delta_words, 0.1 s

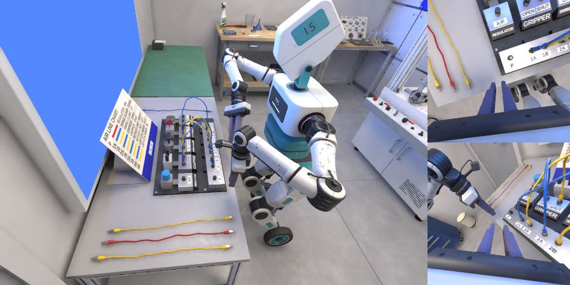R 126 635 763, -11 61 -79, -63 57 53, 24. L 118 723 587, -6 100 3, 7 -2 100, 16. Base. Camera 816, 4 65 76, 100 -6 0

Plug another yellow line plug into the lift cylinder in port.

R right 24 down 34 near 47 tipnear 4 cw 3 tipright 9 L right 5 down 5 near 42 tipnear 1 ccw 4 tipright 2 B500500500
